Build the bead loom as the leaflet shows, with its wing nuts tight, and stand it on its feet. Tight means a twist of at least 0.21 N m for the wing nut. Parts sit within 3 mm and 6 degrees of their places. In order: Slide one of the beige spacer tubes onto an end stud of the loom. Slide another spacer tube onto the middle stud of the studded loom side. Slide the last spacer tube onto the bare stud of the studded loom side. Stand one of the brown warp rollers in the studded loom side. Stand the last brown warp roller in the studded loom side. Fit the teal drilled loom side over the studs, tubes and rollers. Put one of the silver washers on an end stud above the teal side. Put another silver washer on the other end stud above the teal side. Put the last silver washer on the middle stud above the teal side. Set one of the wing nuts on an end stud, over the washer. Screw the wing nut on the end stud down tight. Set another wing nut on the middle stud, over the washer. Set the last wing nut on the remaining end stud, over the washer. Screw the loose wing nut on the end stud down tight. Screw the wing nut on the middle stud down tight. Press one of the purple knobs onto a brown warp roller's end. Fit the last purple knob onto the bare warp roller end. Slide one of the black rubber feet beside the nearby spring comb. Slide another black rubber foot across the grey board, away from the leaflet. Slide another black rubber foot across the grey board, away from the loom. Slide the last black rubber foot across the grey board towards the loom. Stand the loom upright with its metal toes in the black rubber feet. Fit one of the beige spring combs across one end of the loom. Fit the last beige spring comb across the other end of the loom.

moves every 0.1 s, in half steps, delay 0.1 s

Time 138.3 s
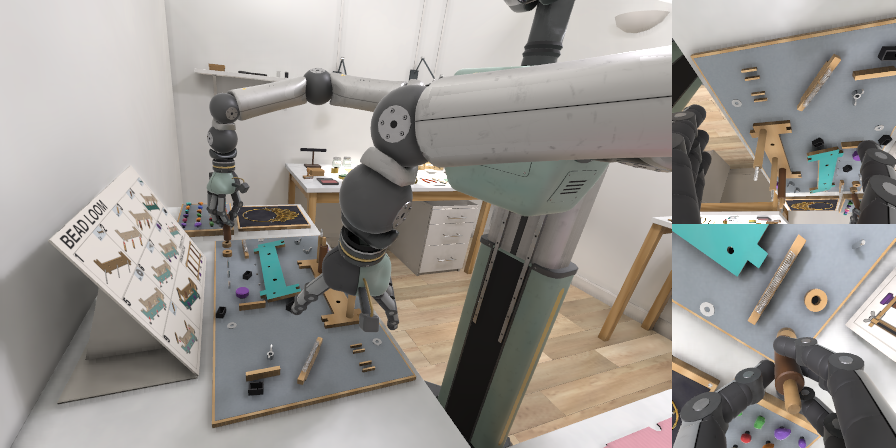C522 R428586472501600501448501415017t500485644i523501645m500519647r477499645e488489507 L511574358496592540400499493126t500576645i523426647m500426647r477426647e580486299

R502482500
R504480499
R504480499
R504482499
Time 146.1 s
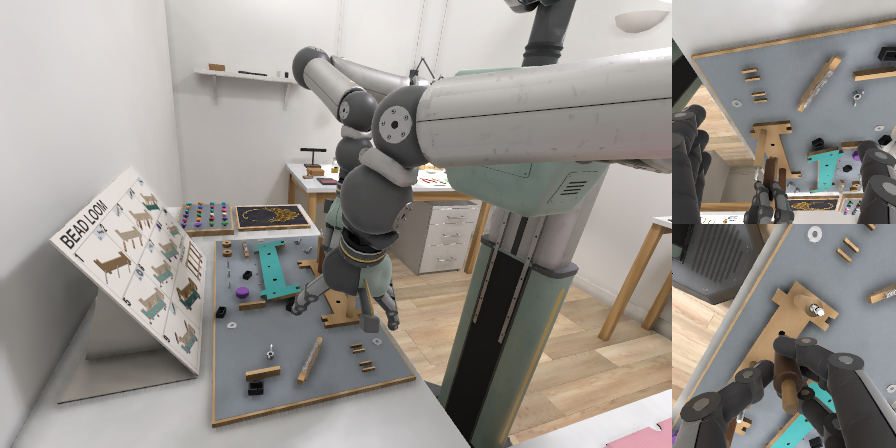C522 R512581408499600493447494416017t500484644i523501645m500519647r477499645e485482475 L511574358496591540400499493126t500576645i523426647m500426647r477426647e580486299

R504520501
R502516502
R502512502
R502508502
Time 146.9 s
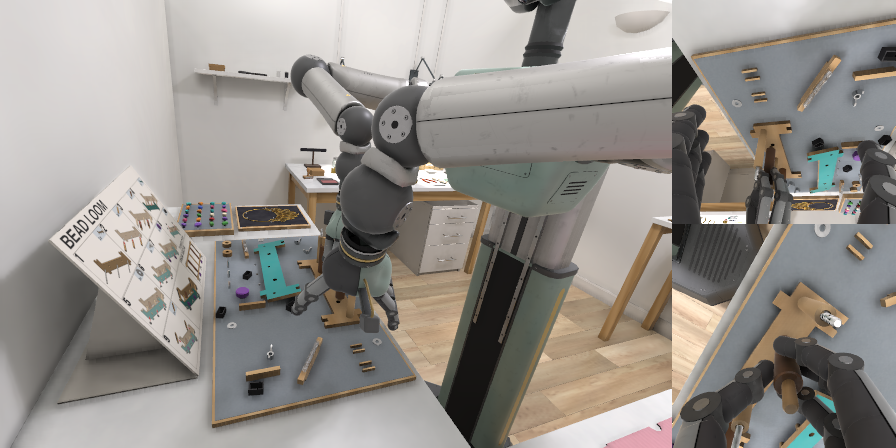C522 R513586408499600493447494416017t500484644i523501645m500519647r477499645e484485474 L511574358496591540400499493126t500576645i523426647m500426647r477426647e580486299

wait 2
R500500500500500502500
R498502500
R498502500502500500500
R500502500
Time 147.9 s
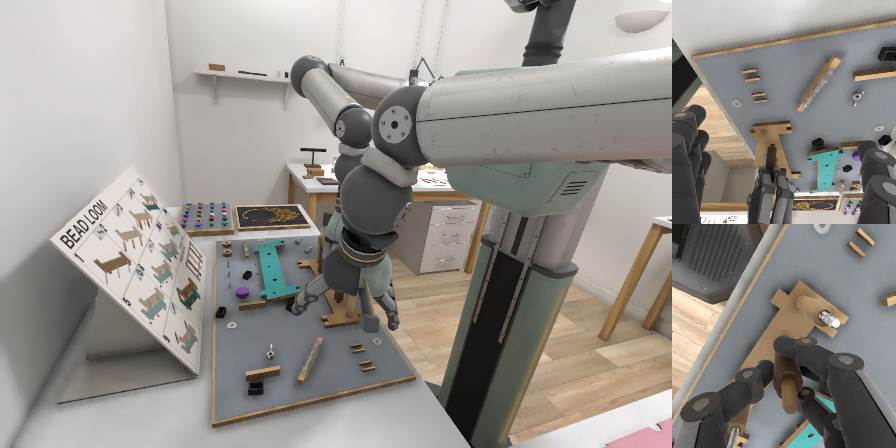C522 R512587408499600494447495416017t500484644i523501645m500519647r477499645e484486473 L511574358496591540400499493126t500576645i523426647m500426647r477426647e580486299

hold
R502498502
hold
R503500503
R503502503
R502502502
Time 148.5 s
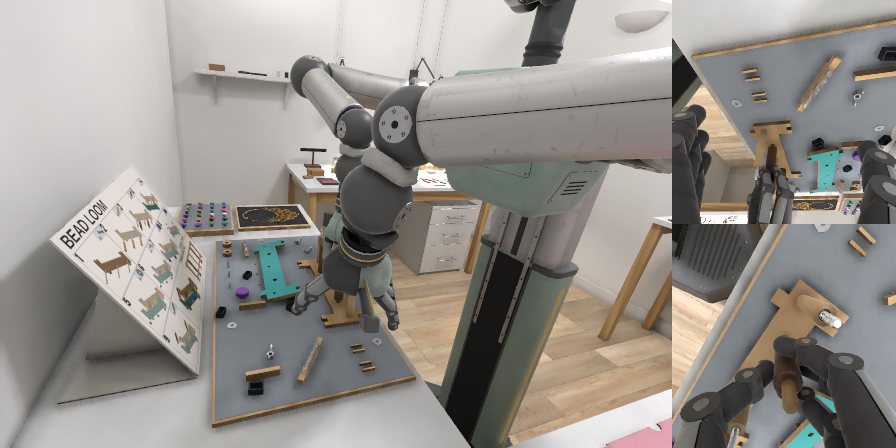C522 R512587408498600495447495416017t500484644i523501645m500519647r477499645e484486473 L511574358496591540400499493126t500576645i523426647m500426647r477426647e580486299

R502502502
R502504502
R502504502
R500504500
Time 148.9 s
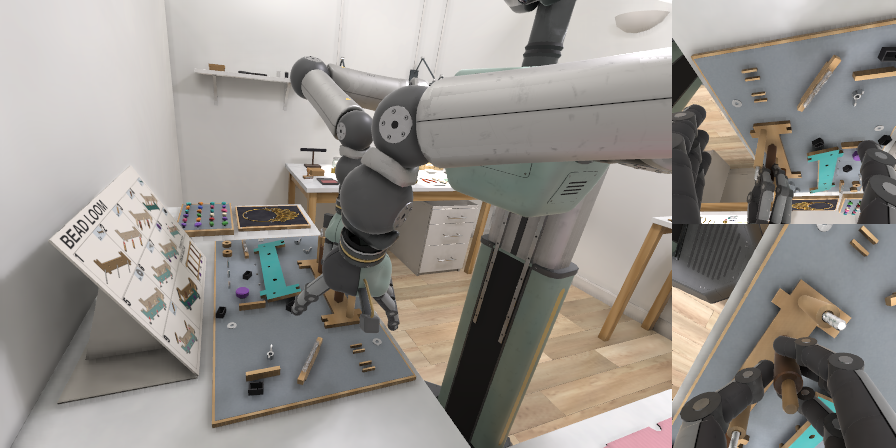C522 R512588408498600495447495416017t500484644i523501645m500519647r477499645e484486473 L511574358496591540400499493126t500576645i523426647m500426647r477426647e580486299

R500504500
R502502502
R502502502
hold
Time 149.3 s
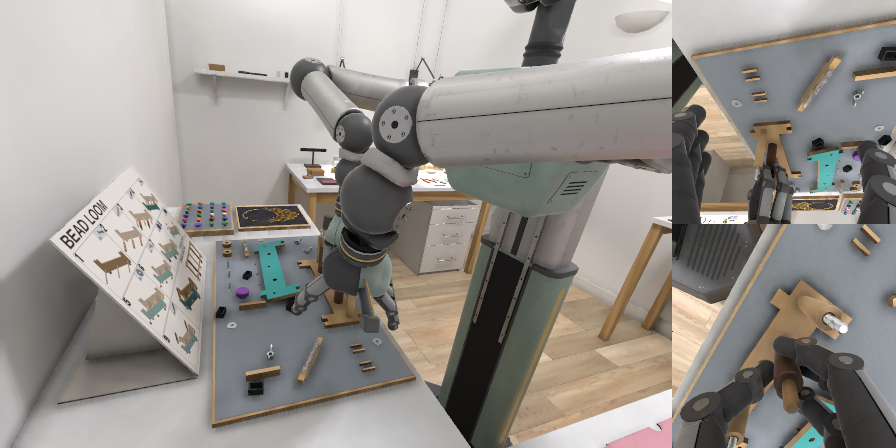C522 R512589408498600495447495416017t500484644i523501645m500519647r477499645e484487472 L511574358496591540400499493126t500576645i523426647m500426647r477426647e580486299

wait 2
Rt500502500m500496499
Rt500501500m500499500
Rt500499500i500501500m500501500r500501500
hold
Rt500499500i500502500m500501500r500502500
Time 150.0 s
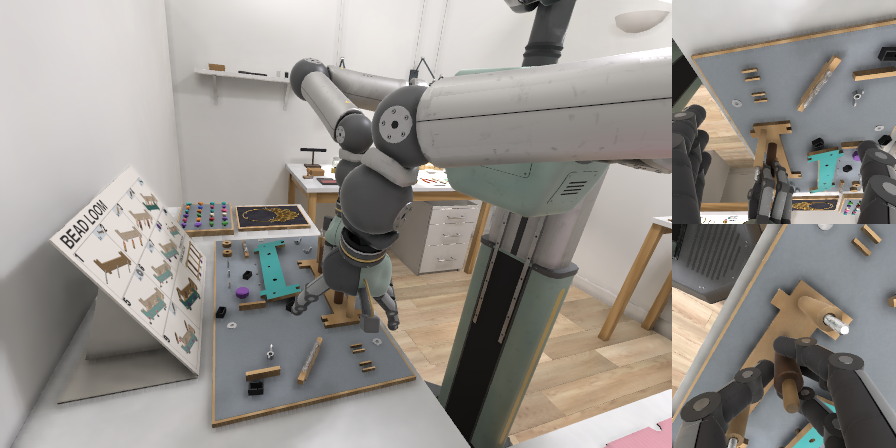C522 R512590408498600495447495416020t500483645i523501645m500521647r477500645e484487472 L511574358496591540400499493126t500576645i523426647m500426647r477426647e580486299

Rt500498500i500502500m500501500r500502500
Rt500494499i500506500m500505499r500506500
Rt500491500i500514501m500508500r500514501
Rt500489500i500519501m500510500r500518501
Ri500519501m500508500r500520501
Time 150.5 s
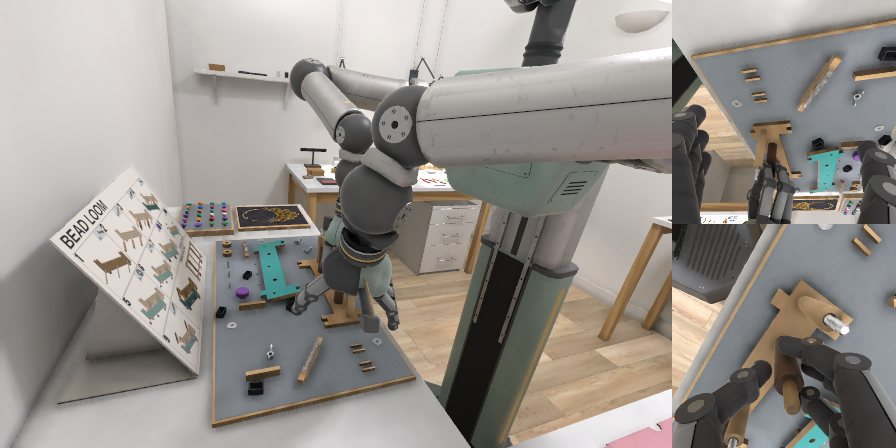C522 R512590408498600495447495416028t500479644i523507645m500524646r477505645e484487472 L511574358496591540400499493126t500576645i523426647m500426647r477426647e580486299

Rm500504500r500515501
Rt500498500m500501500
Rt500501500m500498500
hold
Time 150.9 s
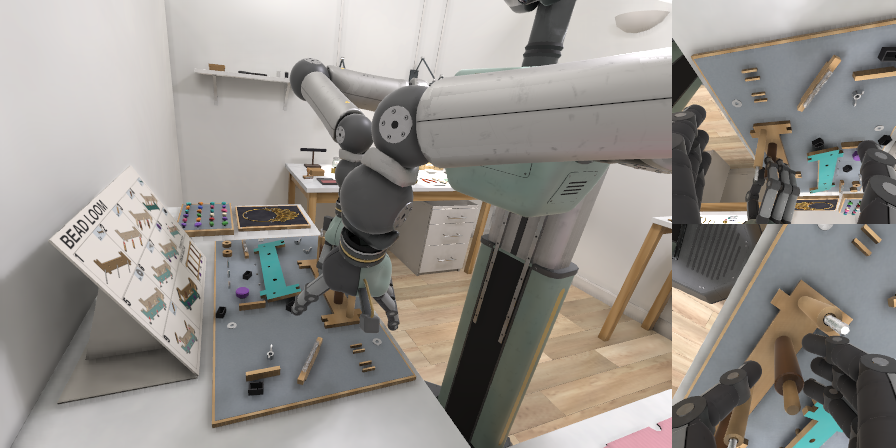C522 R512590408498600495447495416042t500471645i523525646m500531647r477525646e484487472 L511574358496591540400499493126t500576645i523426647m500426647r477426647e580486299

Rm500497500
Rm500497500
Rm500497500
R501494504
R501488504
R502478502m500499500
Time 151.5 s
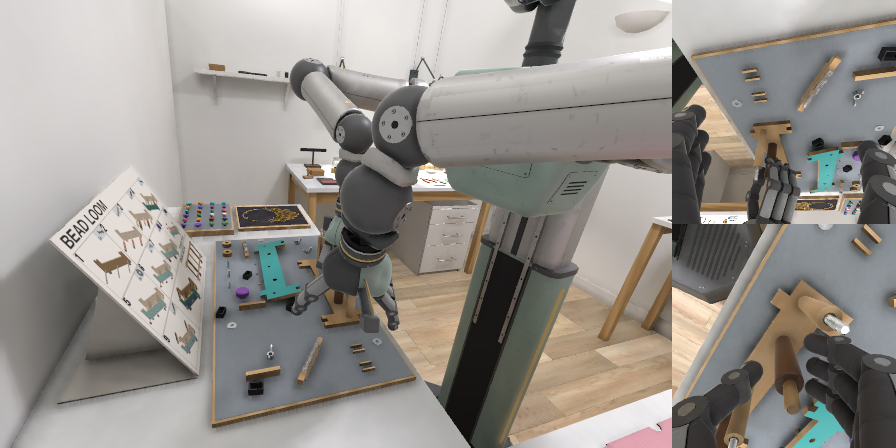C522 R512589408498600495447495416037t500472645i523526646m500527647r477526646e484486473 L511574358496591540400499493126t500576645i523426647m500426647r477426647e580486299

R502470500e504476499
R502462500
R503456503
R501456504
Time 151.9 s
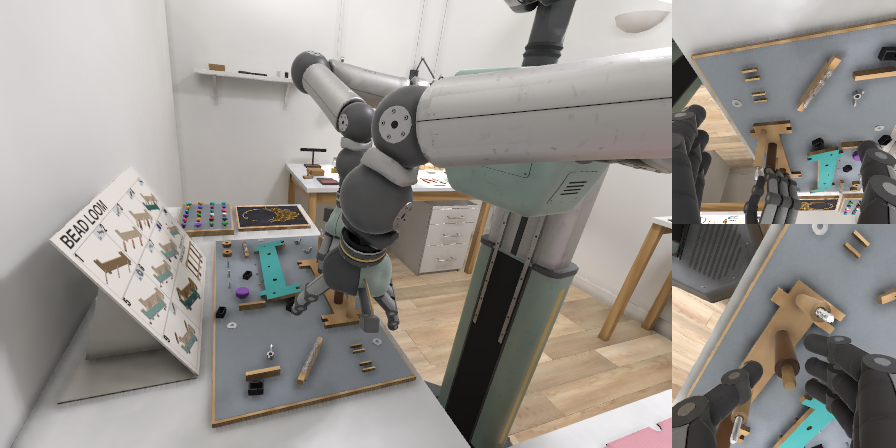C522 R512583408498600495447495416036t500472645i523526646m500526647r477526646e485482473 L511574358496591540400499493126t500576645i523426647m500426647r477426647e580486299

R501458504
R502464502
R502474502
R500482502
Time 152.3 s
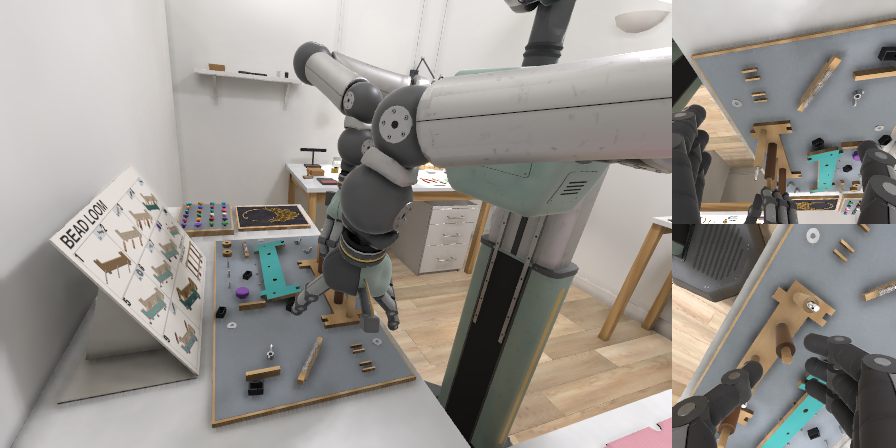C522 R512574409498600495447495416036t500472645i523526646m500526647r477526646e486476476 L511574358496591540400499493126t500576645i523426647m500426647r477426647e580486299

hold
R502498502
hold
hold
R491494504t500496500i500504500m500504500r500504500
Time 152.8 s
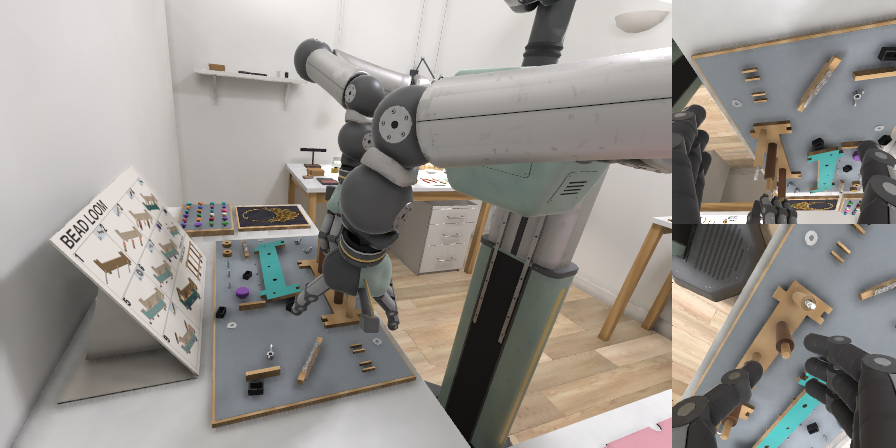C522 R512573409498600495447495416036t500472645i523526646m500526647r477526646e486476476 L511574358496591540400499493126t500576645i523426647m500426647r477426647e580486299

R477490509t500493500i500508500m500507500r500508500
R463488516t500490500i500511500m500510500r500511500
R451486521500502500500t500490500i500510500m500510500r500510500
R446488524502506498500e505484534
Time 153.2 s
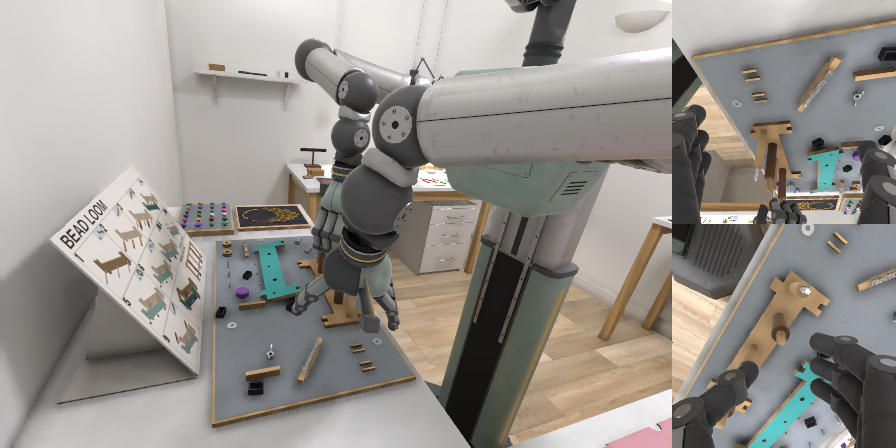C522 R507571410498600495447495416047t500467645i523532646m500532647r477532646e486475480 L511574358496591540400499493126t500576645i523426647m500426647r477426647e580486299

R446494526503510497500e509472525
R447504530505516495500e505486521
R450514532505522495500e498506521
R450520535507528494500t500499500e496516519
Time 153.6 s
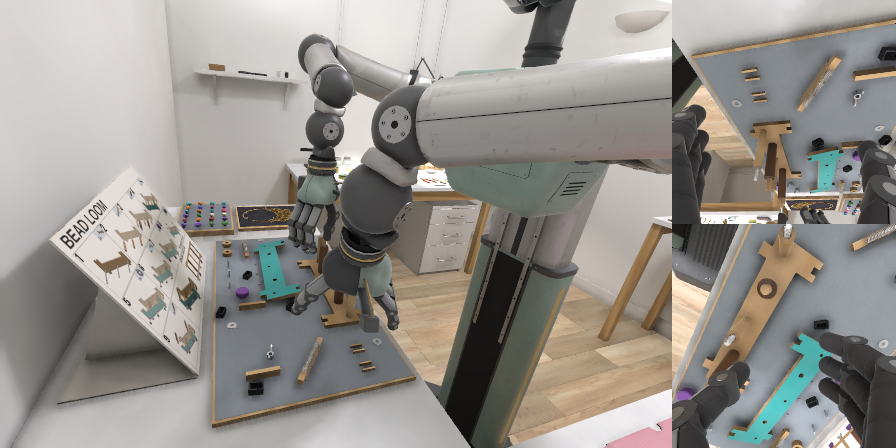C522 R495570416501600497440498420060t500460645i523538646m500539647r477538646e487472487 L511574358496591540400499493126t500576645i523426647m500426647r477426647e580486299

R451522537507528494500e497518515
R451520537507528492500e497518513
R451520537507530492500e496518511
R451518537507530494500
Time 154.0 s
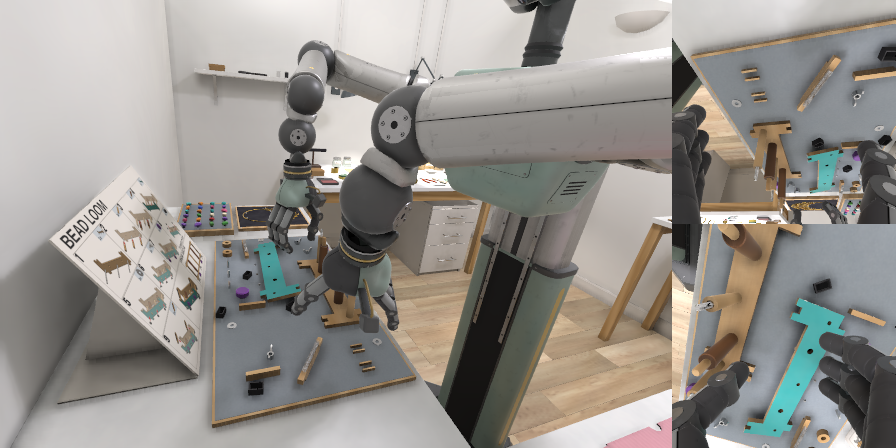C522 R483575424507600502423507436061t500460645i523539646m500539647r477539646e486476492 L511574358496591540400499493126t500576645i523426647m500426647r477426647e580486299

R451518537507528494500
R453520537507528492500
R453520537507528492500
R457520536507526494500
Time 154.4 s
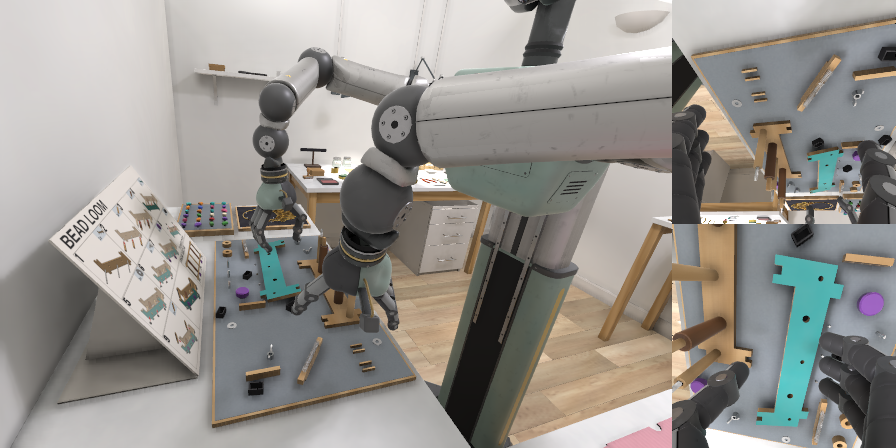C522 R473579431512599504413513452061t500460645i523539646m500539647r477539646e486479493 L511574358496591540400499493126t500576645i523426647m500426647r477426647e580486299

R462522533507524494500
R476524522505518497500
R489528515504510499500
R500530508500504500500e498512490
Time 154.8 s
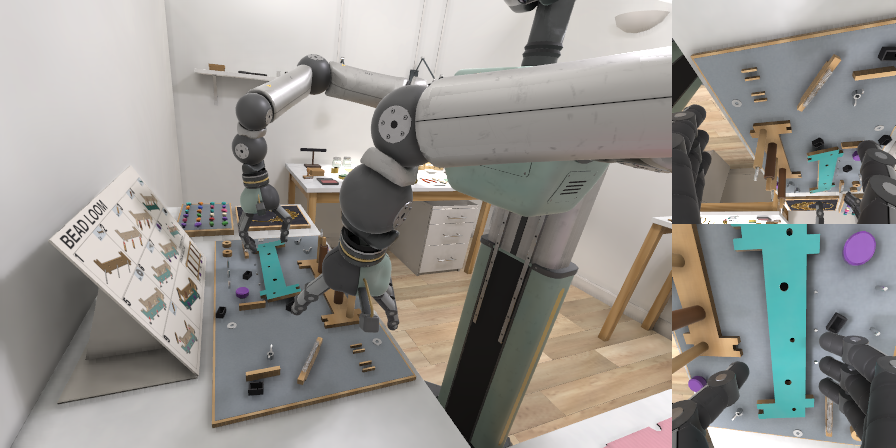C522 R465585438518598507407519470061t500460645i523539646m500539647r477539646e485484492 L511574358496592540400499493126t500576645i523426647m500426647r477426647e580486299

R505530505
R509530502
R509530502e496528493
R506524501e496526493
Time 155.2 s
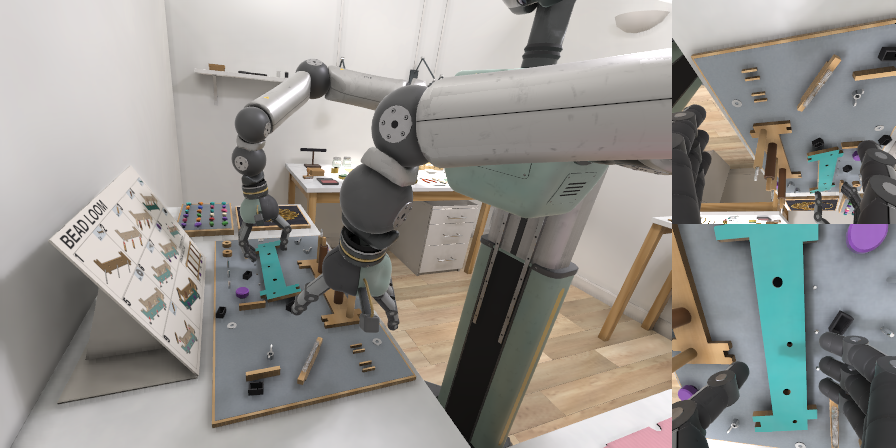C522 R466592439519598506406520471061t500460645i523539646m500539647r477539646e485488492 L511574358496592540400499493126t500576645i523426647m500426647r477426647e580487299

R504516501
hold
hold
R502498500
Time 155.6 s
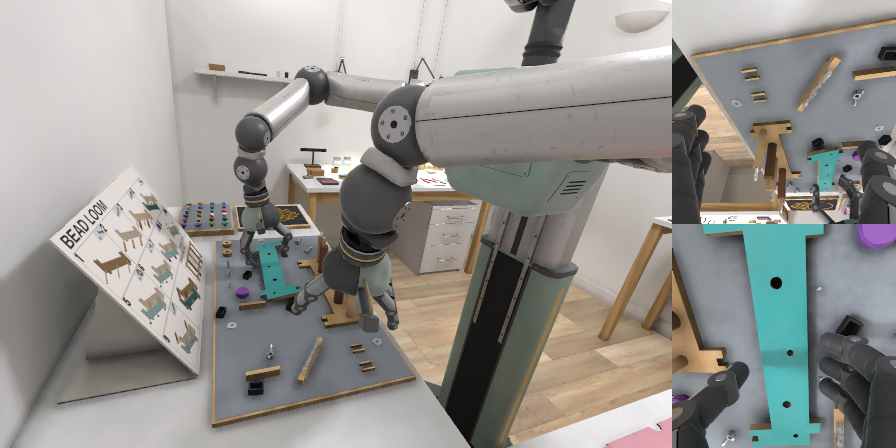C522 R466595439518598506406519471061t500460645i523539646m500539647r477539646e484490492 L511574358496591540400499493126t500576645i523426647m500426647r477426647e580486299

hold
Rt500502500i500498500m500498500r500498500
R504502501i500499500m500499500r500499500
R504506501500500502500t500506500i500497500m500497500r500497500
R504512501499500504500t500501500i500500501m500499500r500499500
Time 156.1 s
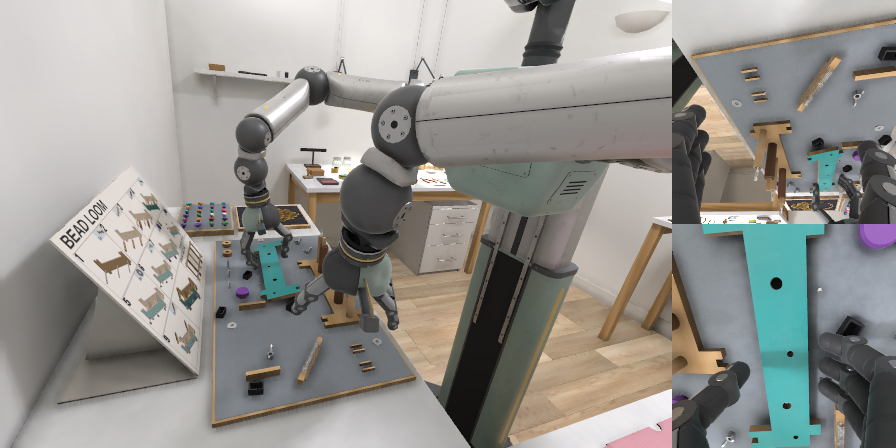C522 R466596439518598506406519471058t500462645i523538646m500538647r477537646e484490492 L511574358496591540400499493126t500576645i523426647m500426647r477426647e580486299

R506516501499500504500t500503500i500498500m500498500r500498500
R504518501499500504500t500499500i500499500m500499500r500499500
R504516501
R504514501t500499500
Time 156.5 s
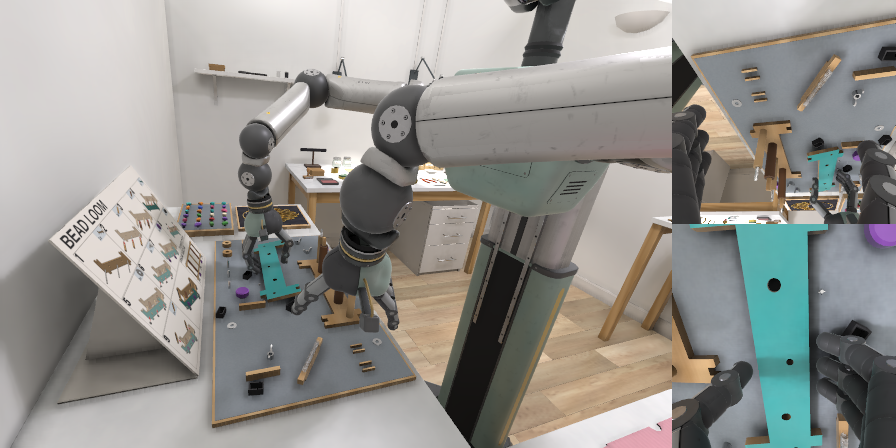C522 R467600439515599506406516470056t500463645i523536646m500536647r477536647e484492493 L511574358496591540400499493126t500576645i523426647m500426647r477426647e580486299

R504510501500500502500
R504506501
R504506501
hold
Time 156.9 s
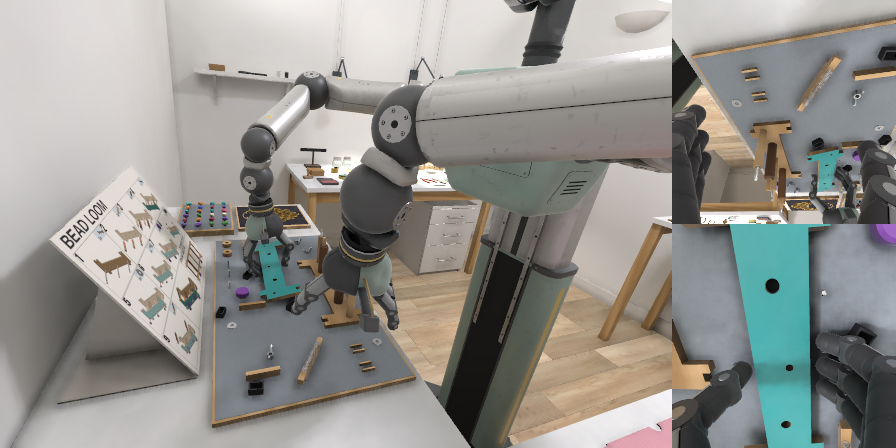C522 R467602439514599506406515471056t500462645i523536646m500536646r477536647e484493493 L511574358496591540400499493126t500576645i523426647m500426647r477426647e580486299

hold
R505506503499500504500t500502500i500499500m500499500r500498500
R507506503497500507500r500499500
R507504503497500505500t500506499i500498500m500498500r500498500
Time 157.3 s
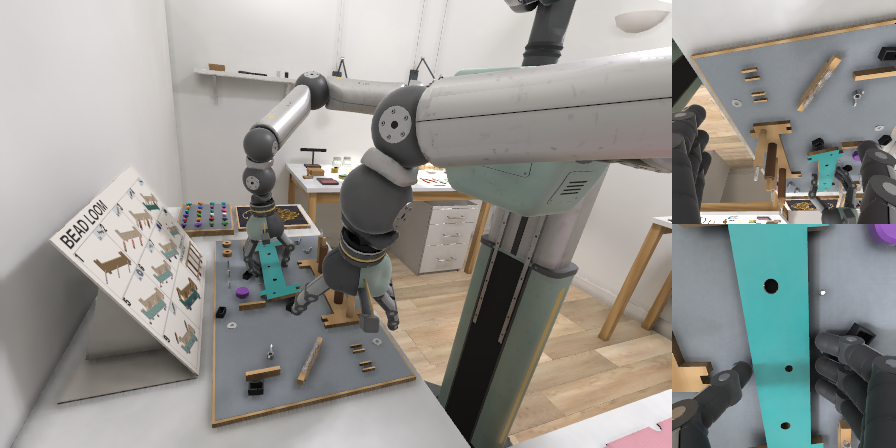C522 R467602439511599504405512471054t500463645i523535646m500535646r477535646e484493494 L511574358496591540400499493126t500576645i523426647m500426647r477426647e580486299

Rt500508499i500496500m500496500r500496500
Ri500496500m500495500r500495500
R504502501t500506499i500496500m500495500r500494500
Rt500496501i500500501m500500501r500498501
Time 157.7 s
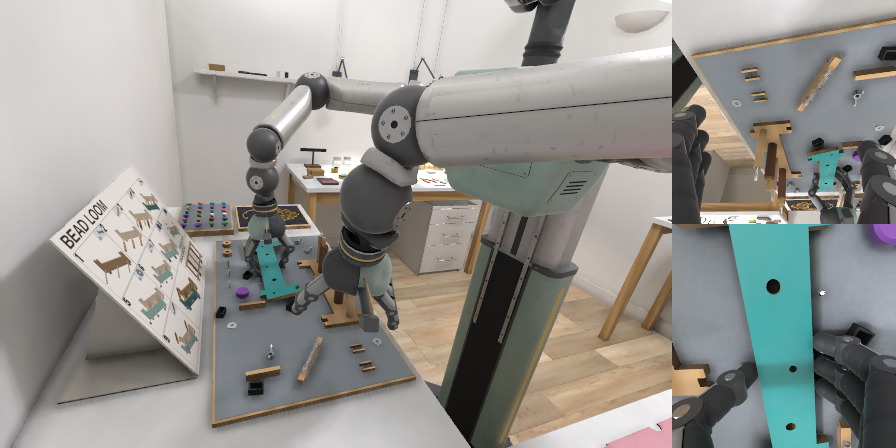C522 R467602439509600503405509471046t500469644i523532646m500533646r477535646e485493496 L511574358496591540400499493126t500576645i523426647m500426647r477426647e580486299

Rt500495501r500498500
Rt500498501
Rr500495500
Rr500495500
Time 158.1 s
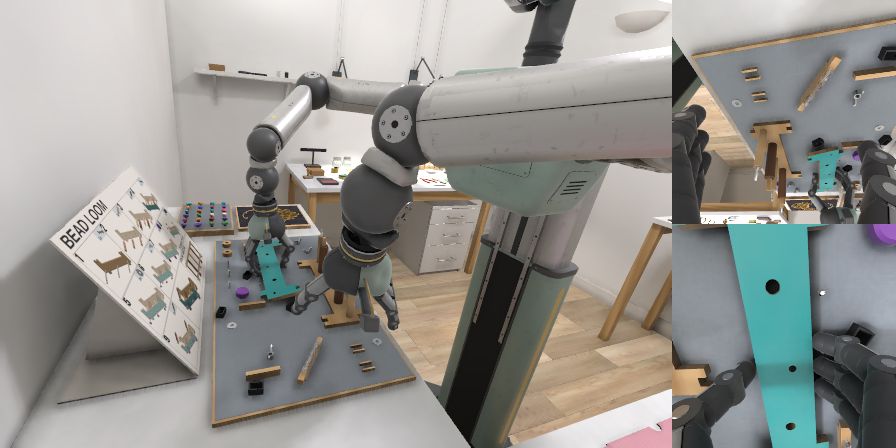C522 R467602439509600503405510471049t500466645i523533647m500533647r477534647e485493496 L511574358496591540400499493126t500576645i523426647m500426647r477426647e580486299

Ri500499500m500499500r500500501
Rt500505499i500497499m500497499r500499499
Rt500509498i500495499m500495499r500497499
Rt500511497i500494499m500493499r500495499
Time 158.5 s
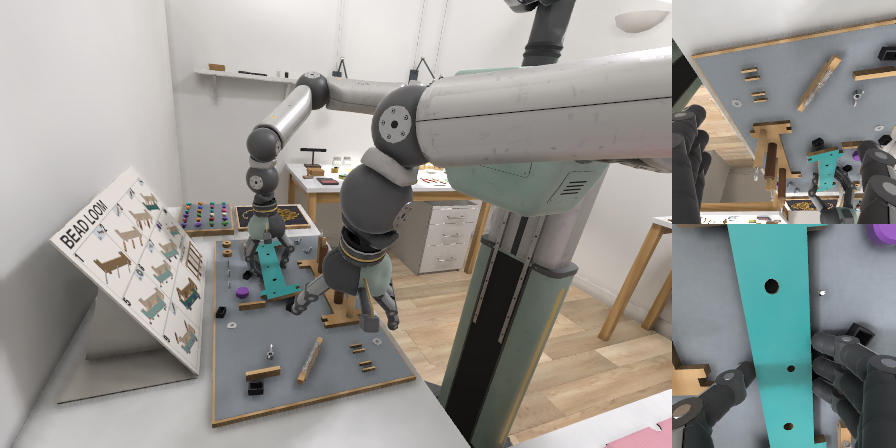C522 R467602439509600503405510471047t500468645i523531646m500533646r477532646e485493496 L511574358496591540400499493126t500576645i523426647m500426647r477426647e580486299

hold
Rt500510498i500493499m500493499r500493499
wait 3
R505498503
R505496503
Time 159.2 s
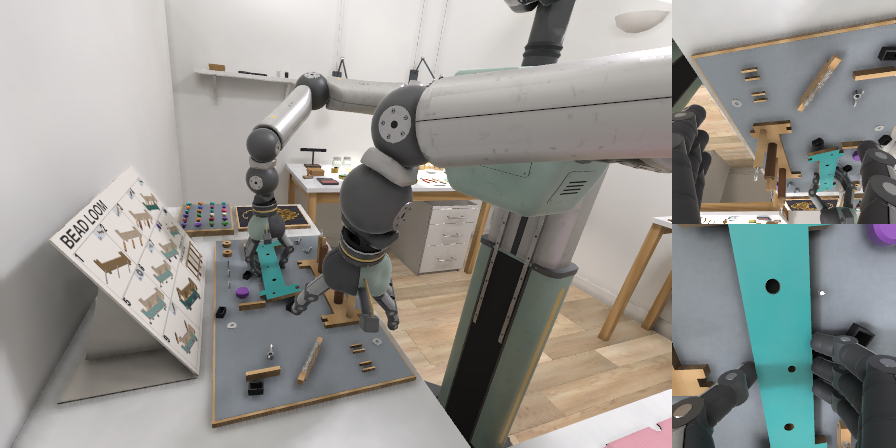C522 R467602439509600503405510471044t500469644i523530646m500531646r477531646e485493496 L511574358496591540400499493126t500576645i523426647m500426647r477426647e580486299

R502494502
R502490500
R502488500
R502488502
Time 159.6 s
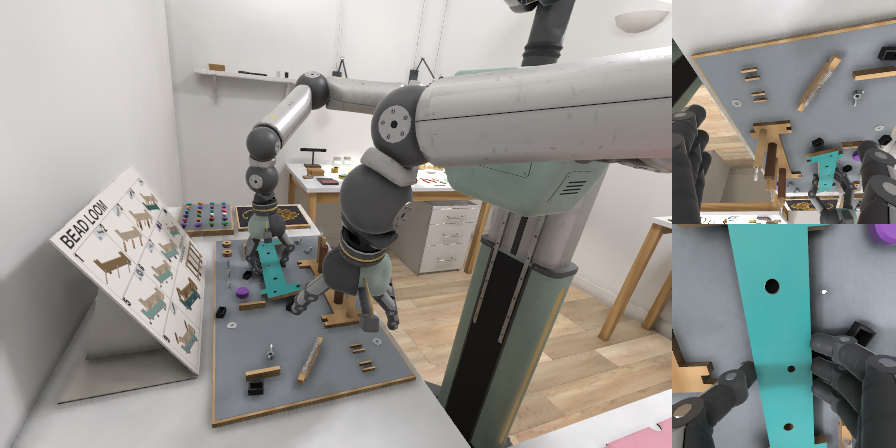C522 R467601439510599504405510471044t500469645i523530646m500530646r477531646e485493496 L511574358496591540400499493126t500576645i523426647m500426647r477426647e580486299

R502490502
R502490500
R502492500
hold
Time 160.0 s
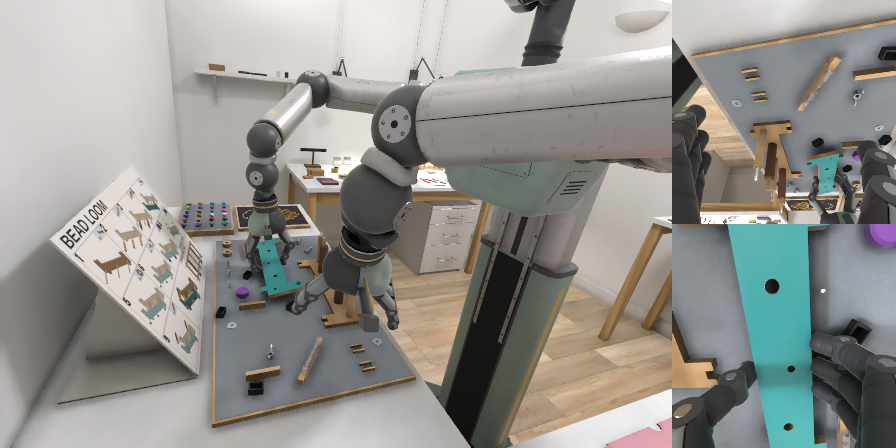C522 R467599439510599503405510471044t500469645i523530646m500530646r477531646e485492497 L511574358496592540400499493126t500576645i523426647m500426647r477426647e580486299

hold
R502494502
R502488502
R502482502
R504480501
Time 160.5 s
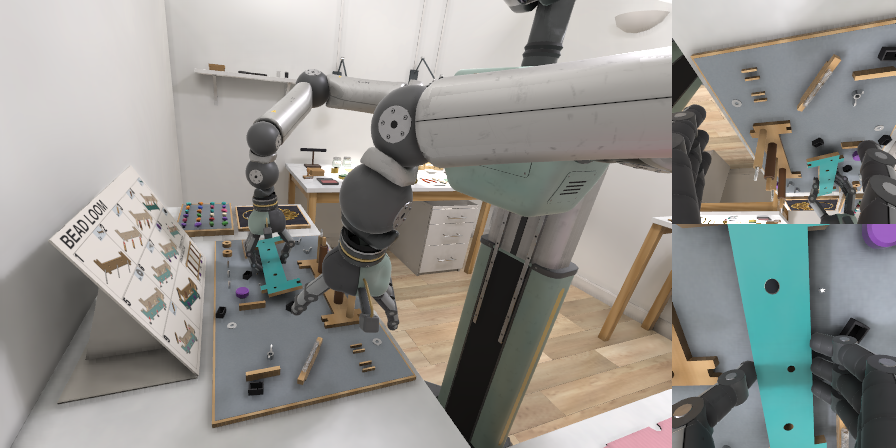C522 R467598439510599503405510471044t500469645i523530646m500530646r477531646e485491497 L511574358496591540400499493126t500576645i523426647m500426647r477426647e580486299

R504476499
R502472500
R504468499500500502500e502478500
R508466498499500504500
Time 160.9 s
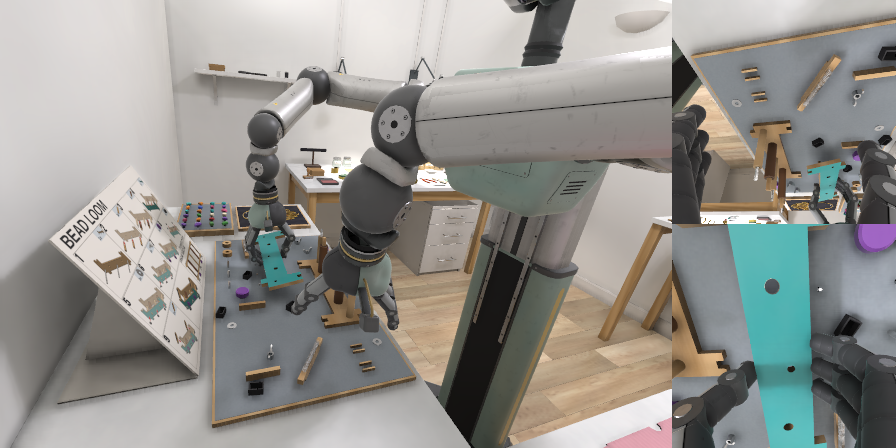C522 R467593439510599503405510471044t500469645i523530646m500530646r477531646e486488499 L511574358496591540400499493126t500576645i523426647m500426647r477426647e580486299

R510464498497500507500
R510464500497500507500
R512464499497500507500
R512464497498500509500
